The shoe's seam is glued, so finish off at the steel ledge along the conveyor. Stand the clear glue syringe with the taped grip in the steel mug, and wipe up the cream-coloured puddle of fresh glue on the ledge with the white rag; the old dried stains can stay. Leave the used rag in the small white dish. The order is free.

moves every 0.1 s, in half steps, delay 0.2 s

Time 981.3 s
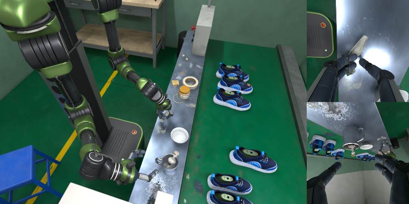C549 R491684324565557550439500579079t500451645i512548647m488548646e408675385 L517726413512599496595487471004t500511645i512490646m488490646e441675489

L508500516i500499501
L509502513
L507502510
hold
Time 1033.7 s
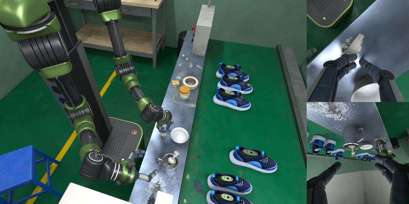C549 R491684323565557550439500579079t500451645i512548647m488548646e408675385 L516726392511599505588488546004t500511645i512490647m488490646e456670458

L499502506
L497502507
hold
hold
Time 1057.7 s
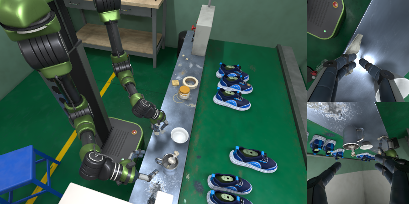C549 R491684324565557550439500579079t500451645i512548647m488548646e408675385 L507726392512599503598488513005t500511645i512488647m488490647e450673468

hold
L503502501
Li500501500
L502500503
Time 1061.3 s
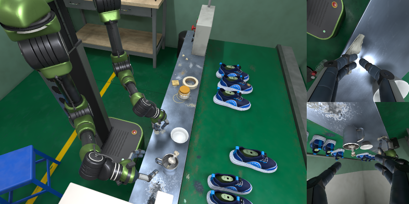C549 R491684324565557550439500579079t500451645i512548647m488548646e408675385 L508726393512599502598487514003t500511645i512491646m488491647e450673469

hold
L495502503
Li500494502m500498501
L495502503
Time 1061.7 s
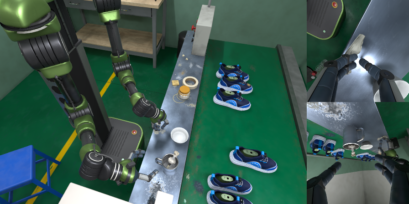C549 R491684324565557550439500579079t500451645i512548647m488548646e408675385 L508726393512599502598487514004t500511645i512491646m488490646e450673469

hold
Lm500499501
hold
L497504502
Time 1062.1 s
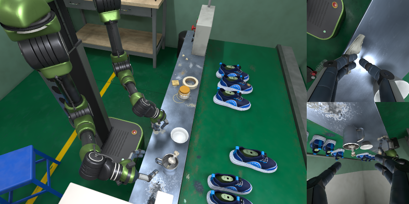C549 R491684324565557550439500579079t500451645i512548647m488548646e408675385 L507726394512599502598487514004t500511645i512490646m488489647e450673470

hold
Lm500499501
hold
L498502501
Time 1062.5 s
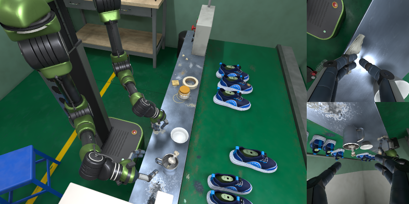C549 R491684324565557550439500579079t500451645i512548647m488548646e408675385 L507726394512599502598487514004t500511645i512490646m488490647e450673470

L502502499500496500500
L503502498500494500500
L507500496498490501500i500495502
L508500494498490501500
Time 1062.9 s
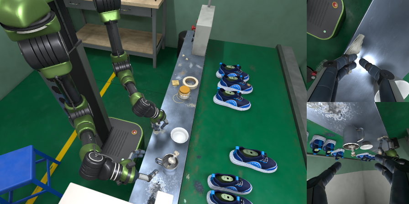C549 R491684324565557550439500579079t500451645i512548647m488548646e408675385 L507726393512599502598488515004t500511645i512489647m488490647e450673469

L510500493498488501500i500496502m500499500
L508500494500490500500i500497502
L508500494499488498500m500500499
L508500494499490498500i500498501
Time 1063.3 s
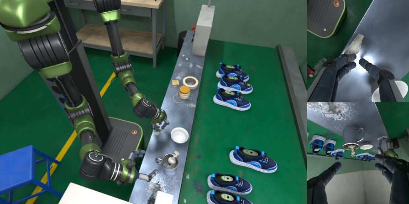C549 R491684324565557550439500579079t500451645i512548647m488548646e408675385 L509726392511599503597488520005t500511645i512488647m488489647e451672467

L510500493499488498500i500499501m500501500
L510498493500488500500
L510498493500488500500i500500501
L508500494500490500500
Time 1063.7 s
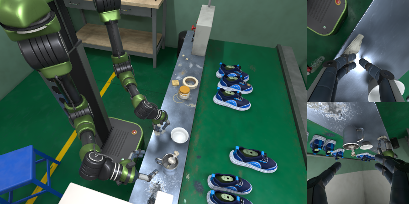C549 R491684324565557550439500579079t500451645i512548647m488548646e408675385 L510725391512599503596488525005t500511645i512488648m488490647e452672464

L508500494499490498500i500501500
L509500496499490498500i500501499
L509500496500488500500
L511498495498488501500
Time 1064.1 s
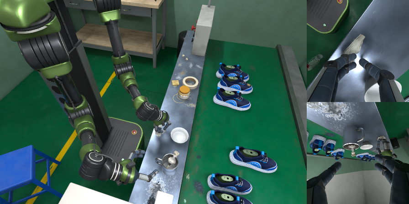C549 R491684323565557550439500579079t500451645i512548647m488548646e408675385 L512725390512599504594488531005t500511645i512489648m488490647e454671461

L510498493498488501500i500500499
L508498494500490500500
L507500496500490500500i500501500
L508500494500490500500
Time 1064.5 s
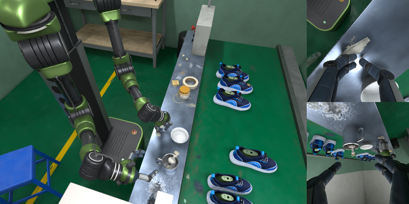C549 R491684323565557550439500579079t500451645i512548647m488548646e408675385 L513725389511599504592488537004t500511645i512489647m488490647e455670459

L508500494
L508502494
L508500494
L508500494
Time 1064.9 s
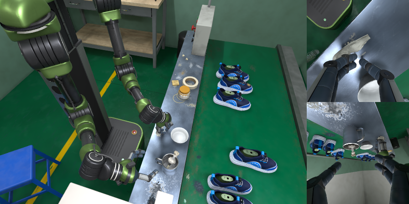C549 R491684323565557550439500579079t500451645i512548647m488548646e408675385 L515726388511599505590488541004t500511645i512490647m488490647e457669456

hold
hold
L501500502
hold
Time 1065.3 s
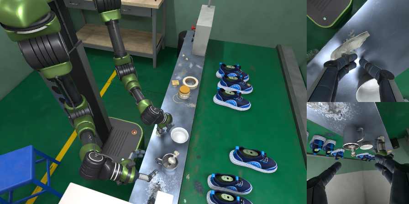C549 R491684324565557550439500579079t500451645i512548647m488548646e408675385 L516726387511599505590488541004t500511645i512490647m488490647e457668455

hold
L499496503
L499494503
hold
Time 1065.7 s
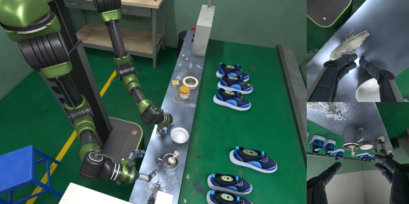C549 R491684324565557550439500579079t500451645i512548647m488548646e408675385 L516726387511599505590488541004t500511645i512490647m488490647e457668455

hold
hold
hold
hold
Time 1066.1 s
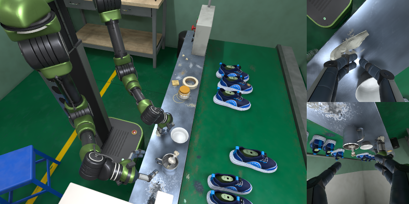C549 R491684324565557550439500579079t500451645i512548647m488548646e408675385 L516725387511599505590488541004t500511645i512490647m488490647e457668455

hold
hold
hold
hold
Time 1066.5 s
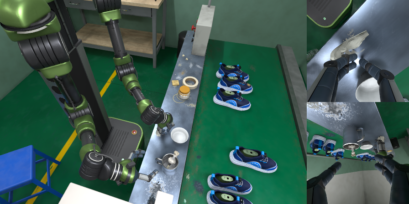C549 R491684323565557550439500579079t500451645i512548647m488548646e408675385 L516725387511599505590488541004t500511645i512490647m488490647e457668455

hold
hold
hold
hold
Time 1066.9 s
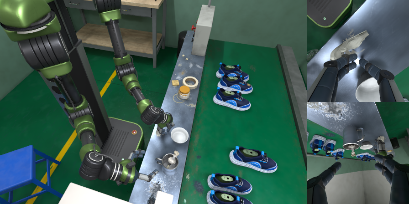C549 R491684323565557550439500579079t500451645i512548647m488548646e408675385 L516725387511599505590488541004t500511645i512490647m488490647e457668455

hold
hold
hold
hold
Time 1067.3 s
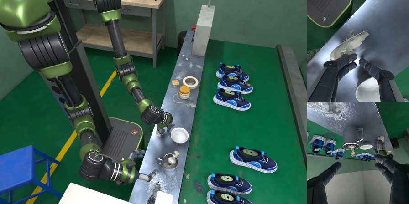C549 R491684323565557550439500579079t500451645i512548647m488548646e408675385 L516725387511599505590488541004t500511645i512490647m488490647e457668455

hold
hold
hold
hold
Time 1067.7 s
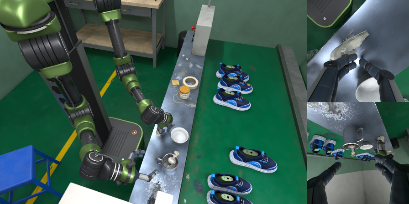C549 R491684323565557550439500579079t500451645i512548647m488548646e408675385 L516725387511599505590488541004t500511645i512490647m488490647e457668455

hold
hold
hold
hold
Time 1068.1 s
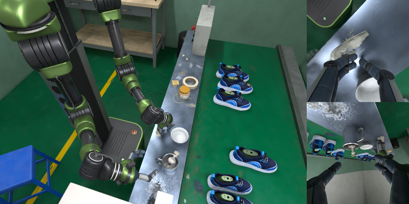C549 R491684323565557550439500579079t500451645i512548647m488548646e408675385 L516725387511599505590488541004t500511645i512490647m488490647e457668455

hold
hold
hold
hold
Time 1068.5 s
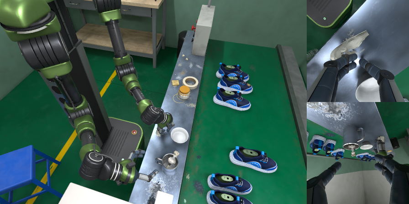C549 R491684323565557550439500579079t500451645i512548647m488548646e408675385 L516725387511599505590488541004t500511645i512490647m488490647e457668455

hold
hold
hold
hold
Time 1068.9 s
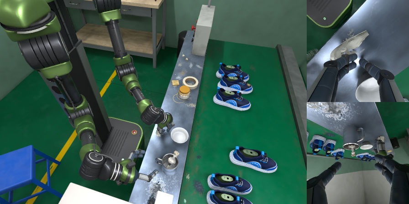C549 R491684323565557550439500579079t500451645i512548647m488548646e408675385 L516725387511599505590488541004t500511645i512490647m488490647e457668455

hold
hold
hold
hold
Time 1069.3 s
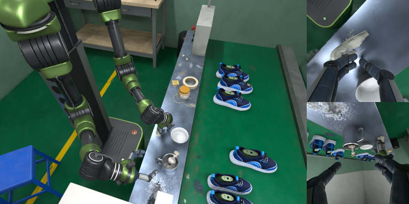C549 R491684323565557550439500579079t500451645i512548647m488548646e408675385 L516725387511599505590488541004t500511645i512490647m488490647e457668455

hold
hold
hold
hold
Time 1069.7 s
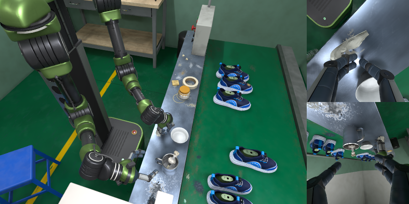C549 R491684323565557550439500579079t500451645i512548647m488548646e408675385 L516725387511599505590488541004t500511645i512490647m488490647e457668455

hold
hold
hold
hold
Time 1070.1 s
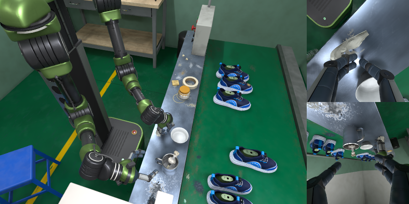C549 R491684323565557550439500579079t500451645i512548647m488548646e408675385 L516725387511599505590488541004t500511645i512490647m488490647e457668455

hold
hold
hold
hold
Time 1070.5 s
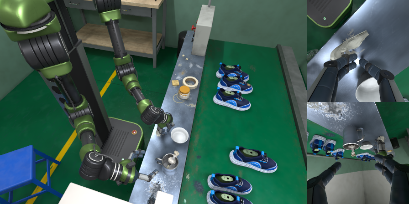C549 R491684323565557550439500579079t500451645i512548647m488548646e408675385 L516725387511599505590488541004t500511645i512490647m488490647e457668455

hold
hold
hold
hold
